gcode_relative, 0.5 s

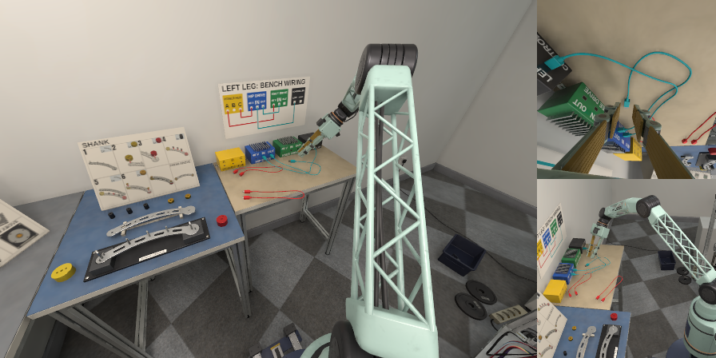R 891 -438 75, 31 53 -79, -87 50 0, 31. Base. Camera 59 173 614, 73 -34 -59, -42 -91 0

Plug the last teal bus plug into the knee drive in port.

G91 G1 X3.0 Y5.3 Z-7.7
